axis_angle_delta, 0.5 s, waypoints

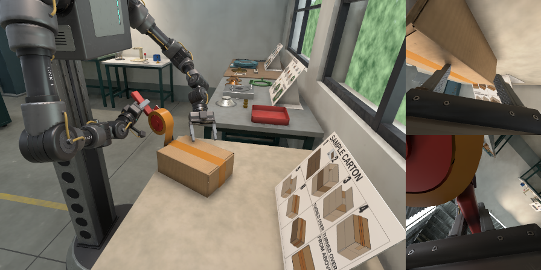R 193 99 239, 25 95 19, -55 30 -78, 22. L 470 42 118, 23 -69 -69, 94 35 -3, 88. Base. Camera 571 -858 589, -11 89 -45, 99 13 2

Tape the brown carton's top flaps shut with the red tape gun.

right position: 0.1 0.1 -1.6; rotation: -0.47 -0.68 -0.56 1.1; gripper: 0.0
left position: -0.1 0.2 -1.2; rotation: 0.81 -0.46 -0.36 2.6
base: 0.0 0.0 0.0
